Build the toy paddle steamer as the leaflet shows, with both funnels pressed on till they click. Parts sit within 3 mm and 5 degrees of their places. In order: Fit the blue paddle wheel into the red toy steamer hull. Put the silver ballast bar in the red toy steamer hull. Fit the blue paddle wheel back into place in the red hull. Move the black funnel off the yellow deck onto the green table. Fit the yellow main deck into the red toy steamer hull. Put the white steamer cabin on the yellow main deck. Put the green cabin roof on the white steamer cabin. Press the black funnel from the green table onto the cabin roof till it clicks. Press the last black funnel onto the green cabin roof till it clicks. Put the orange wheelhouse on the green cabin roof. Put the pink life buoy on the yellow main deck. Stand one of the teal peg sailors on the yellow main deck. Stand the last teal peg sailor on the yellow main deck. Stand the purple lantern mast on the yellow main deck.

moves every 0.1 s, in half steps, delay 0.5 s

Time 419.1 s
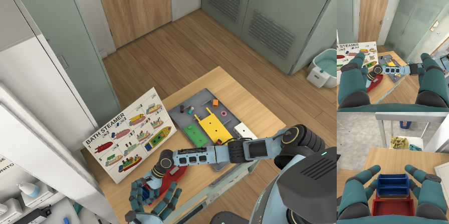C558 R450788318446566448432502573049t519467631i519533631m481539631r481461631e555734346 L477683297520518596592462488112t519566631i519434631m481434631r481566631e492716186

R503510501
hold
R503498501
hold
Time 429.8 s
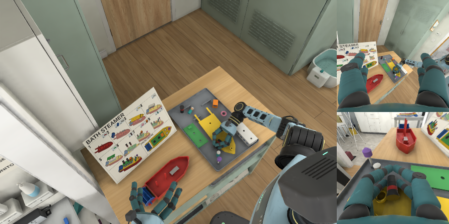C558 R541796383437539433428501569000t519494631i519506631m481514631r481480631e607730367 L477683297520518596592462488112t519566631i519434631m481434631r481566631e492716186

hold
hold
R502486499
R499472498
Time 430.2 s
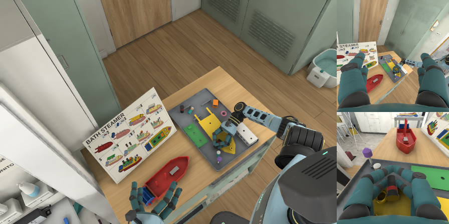C558 R541796383437539433428501569000t519496629i519505630m481512630r481482630e608730367 L477683297520518596592462488112t519566631i519434631m481434631r481566631e492716186

R491460500508496493500e531480510
R479456500515492487500e530472517
R467462498524488482500e521470525
R458472499528486477500e507472528
R455482498530484476500
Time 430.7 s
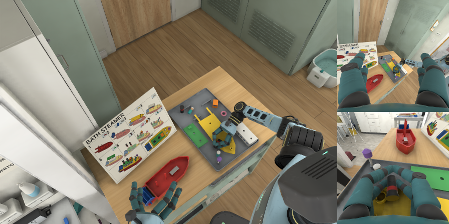C558 R541795384437539433428501569000t519496629i519505630m481512630r481482630e608730367 L477683297520518596592462488112t519566631i519434631m481434631r481566631e492716186

R453488499532482475500
R453492499535482476500
R454496501536484478500
R454498501537484479500
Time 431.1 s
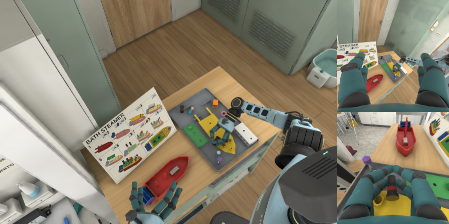C558 R537789384443550435424500565000t519496629i519505630m481512630r481482630e613726369 L477683297520518596592462488112t519566631i519434631m481434631r481566631e492716186

R454500501537484479500
R453500499539484480500
R453500499539484480500
R453500499540482482500
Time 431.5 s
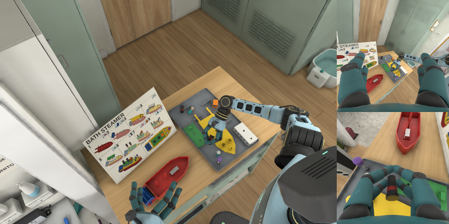C558 R529788384459569441418500557000t519496629i519505630m481512630r481482630e611723374 L477683297520518596592462488112t519566631i519434631m481434631r481566631e492716186

R453500499539482483500
R453500499540482485500
R454500496540484486500
R454502496541484488500
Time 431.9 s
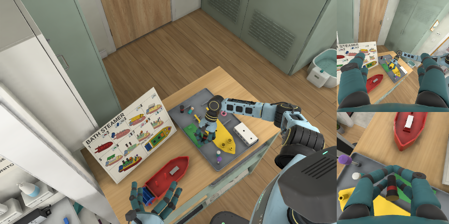C558 R522789384474585454413499549000t519496629i519505630m481512630r481482630e604721378 L477683297520518596592462488112t519566631i519434631m481434631r481566631e492716186

R454502496541484488500
R455504498541482488500
R455506498542482490500
R455510498542482492500
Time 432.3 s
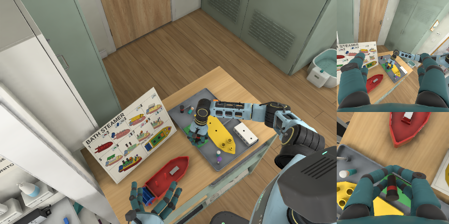C558 R514789385487595473408498539000t519496629i519505630m481512630r481482630e595722379 L477683297520518596592462488112t519566631i519434631m481434631r481566631e492716186

R455514498542484492500
R460518498538484494500
R466522496534486495500
R475528496526488497500
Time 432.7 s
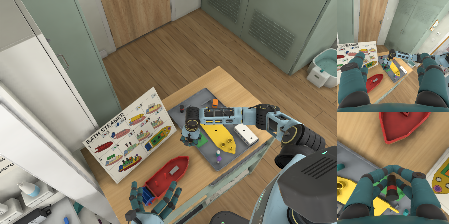C558 R506790385496600495404497529000t519496629i519505630m481512630r481482630e585723378 L477683297520518596592462488112t519566631i519434631m481434631r481566631e492716186

R482532496520492498500
R492526498
R497518499
hold
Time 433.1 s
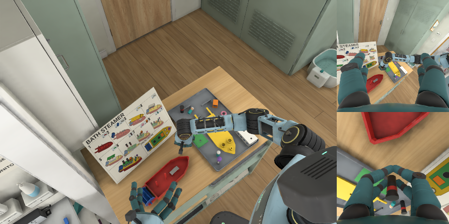C558 R498793385499598518402496519000t519496629i519505630m481512630r481482630e575725375 L477683297520518596592462488112t519566631i519434631m481434631r481566631e492716186

hold
hold
hold
hold
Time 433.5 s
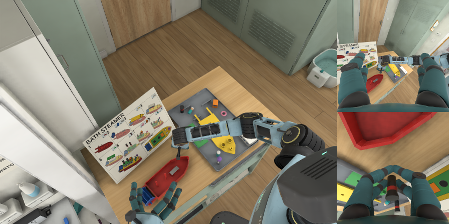C558 R495798385500596529401496514000t519496629i519505630m481512630r481482630e570726372 L477683297520518596592462488112t519566631i519434631m481434631r481566631e492716186

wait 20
R502500499
R502504499
R502508499
R502510499
R502510499
R503510498
R503508498
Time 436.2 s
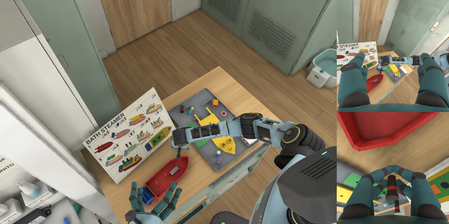C558 R495798385500596529401495514000t519496629i519505630m481512630r481482630e570727371 L477683297520518596592462488112t519566631i519434631m481434631r481566631e492716186

R502508499
R502506499
R503506501
R503506501
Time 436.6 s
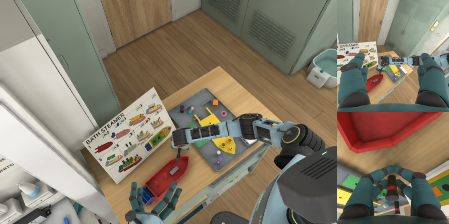C558 R495800385500596529401495514000t519496629i519505630m481512630r481483630e569727371 L477683297520518596592462488112t519566631i519434631m481434631r481566631e492716186

R502498499
hold
hold
hold
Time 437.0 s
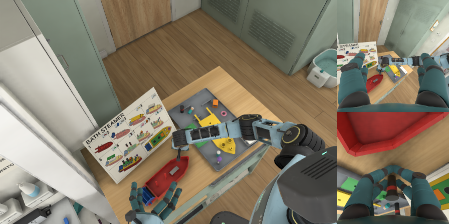C558 R495802385500596529401495514000t519496629i519505630m481512630r481483630e569727370 L477683297520518596592462488112t519566631i519434631m481434631r481566631e492716186

hold
hold
R503500501
hold
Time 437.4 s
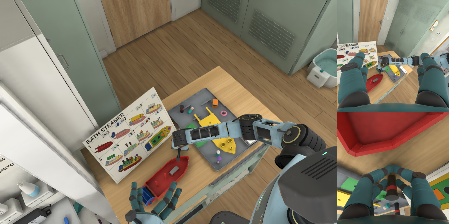C558 R495802385499596529401495514000t519496629i519505630m481512630r481483630e569727370 L477683297520518596592462488112t519566631i519434631m481434631r481566631e492716186

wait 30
R502502499
R502504499
R503506501
R502500499
hold
hold
hold
hold
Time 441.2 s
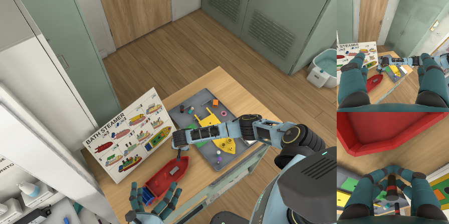C558 R495802385499596529401495514000t519496629i519505630m481512630r481483630e569727370 L477683297520518596592462488112t519566631i519434631m481434631r481566631e492716186

hold
hold
hold
hold
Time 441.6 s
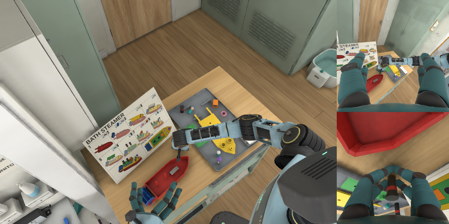C558 R495802385500596529401495514000t519496629i519505630m481512630r481483630e569727370 L477683297520518596592462488112t519566631i519434631m481434631r481566631e492716186

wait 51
R503500501t500522485i500466473m500464474r500537476
Rt500511493i500478485m500475485r500528486
Rt500492500i500502498m500497497r500507497
Rt500480502i500519501m500512500r500493500
Rt500481502i500521502m500513501r500491501
Rt500483502m500513501r500490501
Rt500488502m500506501r500495501
R503502501t500490501m500501500r500499500
R503498501t500492502
R503486501t500493502
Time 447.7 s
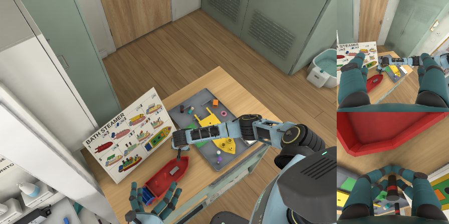C558 R495802385499596529401495514003t519489629i519509629m481516630r481482630e569727370 L477683297520518596592462488112t519566631i519434631m481434631r481566631e492716186

R504468500
R508438502501506502500t500500501
R512420505498514501500t500504499
R521420509498528501500t500505499
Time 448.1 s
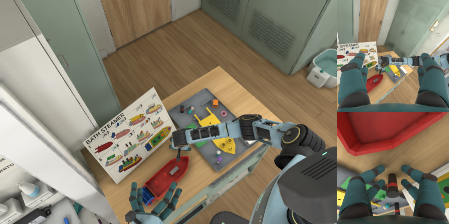C558 R495801385500596529401495514034t518475630i519525631m481527631r481474631e569727370 L477683297520518596592462488112t519566631i519434631m481434631r481566631e492716186

R526432513496538500500t500504499
R531452515494546501500
R532470516494548501500
R534484515494548501500
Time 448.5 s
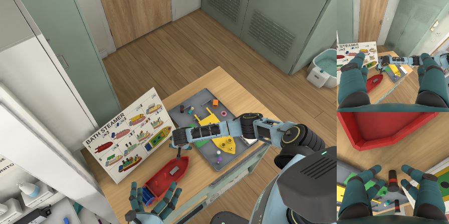C558 R495797385499596529401495514041t518469632i519526631m481526631r481474631e571726372 L477683297520518596592462488112t519566631i519434631m481434631r481566631e492716186

R534492515495548503500
R534498515495548503500
R535502517495548503500
R533502518495548503500
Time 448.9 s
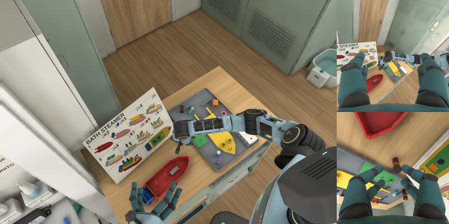C558 R499785387504596526406495533036t518474631i519526631m481526631r481474631e574725375 L477683297520518596592462488112t519566631i519434631m481434631r481566631e492716186

R535504517496548505500
R534504515496548505500
R534504515496548505500
R534504515497548506500
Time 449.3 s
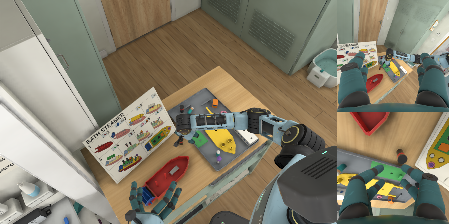C558 R505783390509597521419495558035t518474631i519526631m481526631r481474631e577725375 L477683297520518596592462488112t519566631i519434631m481434631r481566631e492716186

R534504515497546506500
R534504515497546506500e527500503
R534502515497546506500
R534502515498548505500
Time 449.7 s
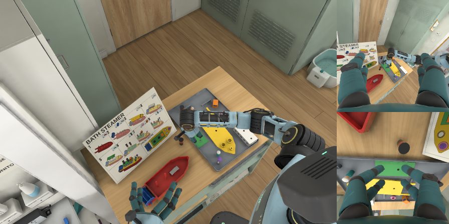C558 R510784392512598515438495578035t518474631i519526631m481526631r481474631e580726375 L477683297520518596592462488112t519566631i519434631m481434631r481566631e492716186

R534502515498548505500
R534504515499548507500
R536504514499546507500
R536504514501546506500
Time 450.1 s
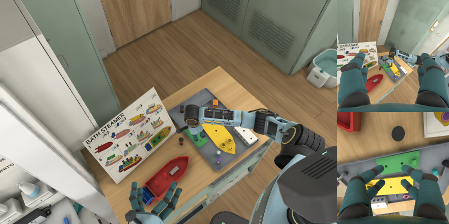C558 R516785395511599509462495593035t518474631i519526631m481526631r481474631e585727375 L477683297520518596592462488112t519566631i519434631m481434631r481566631e492716186

R536504514501546506500
R534504515501548506500
R534504515501548506500
R534502515501548506500
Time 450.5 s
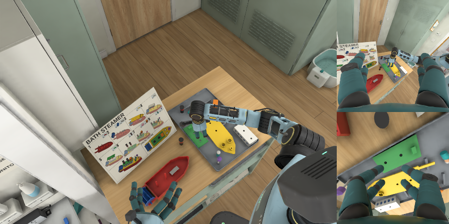C558 R521785398510599505490496599035t518474631i519526631m481526631r481474631e590727375 L477683297520518596592462488112t519566631i519434631m481434631r481566631e492716186

R536504514503546505500
R536504514503548505500
R534504515503546505500
R534504515503548505500
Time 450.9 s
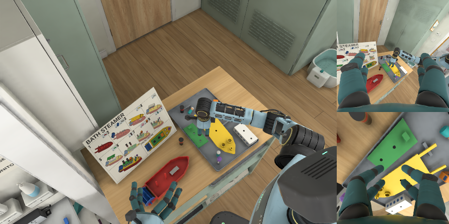C558 R527786400507600503517496598035t518474631i519526631m481526631r481474631e595728373 L477683297520518596592462488112t519566631i519434631m481434631r481566631e492716186

R533504514505548504500
R535506513505548504500
R533508514505546504500
R530510513505542504500
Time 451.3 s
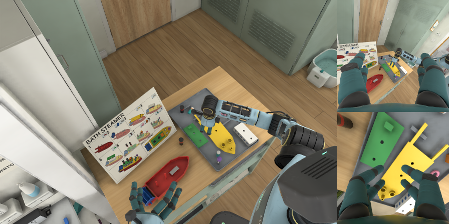C558 R532787403504600502544496590035t518474631i519526631m481526631r481474631e600729371 L477683297520518596592462488112t519566631i519434631m481434631r481566631e492716186

R527510510505536504500
R521510509504528502500
R516512505503520501500
R511510503503514501500
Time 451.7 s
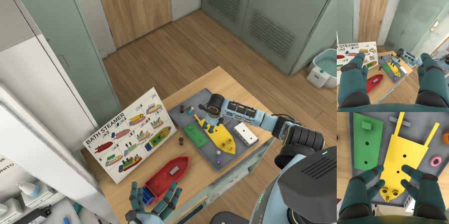C558 R537788406501600503567497574035t518474631i519526631m481526631r481474631e604731368 L477683297520518596592462488112t519566631i519434631m481434631r481566631e492716186

R507508501
hold
R502502499
hold
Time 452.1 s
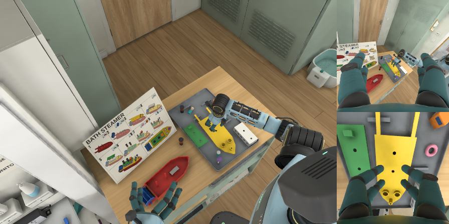C558 R542790408500600505582497557035t518474631i519526631m481526631r481474631e607732364 L477683297520518596592462488112t519566631i519434631m481434631r481566631e492716186

hold
hold
R499498503t500493500i500508500m500507500r500493500
R496498509t500481500i500520500m500519500r500481500
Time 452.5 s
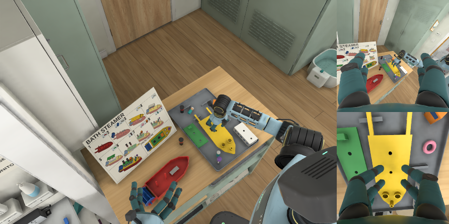C558 R543791409500600506586497552035t518474631i519526631m481526631r481474631e607733363 L477683297520518596592462488112t519566631i519434631m481434631r481566631e492716186

R489496520501500497500t500470500i500530500m500530500r500470500
R482496529t500468500i500533500m500533500r500467500
R481496531502498495500m500524499
R482496529r500487499
R488496519
Rm500502500
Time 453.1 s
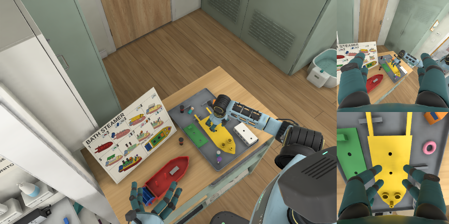C558 R543791409500600507586497552050t518466631i519533631m481532631r481467631e607733363 L477683297520518596592462488112t519566631i519434631m481434631r481566631e492716186

R499498503
hold
hold
hold
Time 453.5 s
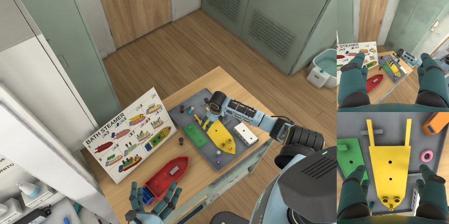C558 R540791414502600507585494552112t518435631i519564631m481564631r481436631e601732367 L477683297520518596592462488112t519566631i519434631m481434631r481566631e492716186

hold
R501504497e500496504
R502508496
R502512496
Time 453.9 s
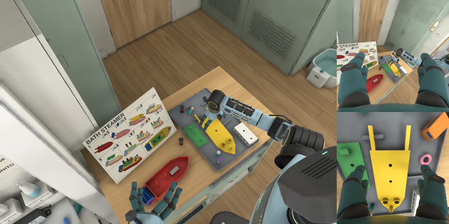C558 R539791416503600507585494552112t518434631i519566631m481566631r481434631e600732368 L477683297520518596592462488112t519566631i519434631m481434631r481566631e492716186

R503512498
R502512499
R502512499
R501512497
R501512497
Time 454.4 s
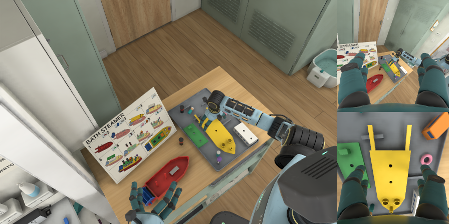C558 R539792416503600507585494553112t518434631i519566631m481566631r481434631e600731368 L477683297520518596592462488112t519566631i519434631m481434631r481566631e492716186

R501512497
R502512499
R502512499
R502508499
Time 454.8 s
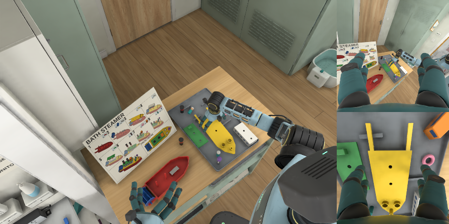C558 R539794416503600507585494552112t518434631i519566631m481566631r481434631e600732368 L477683297520518596592462488112t519566631i519434631m481434631r481566631e492716186

R502506499
R502506499
R502506499
R499506498
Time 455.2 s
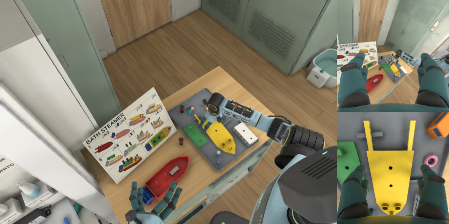C558 R539796415503600507585494552112t518434631i519566631m481566631r481434631e599732367 L477683297520518596592462488112t519566631i519434631m481434631r481566631e492716186

R500506500
R502506499
R502504499
R501504497
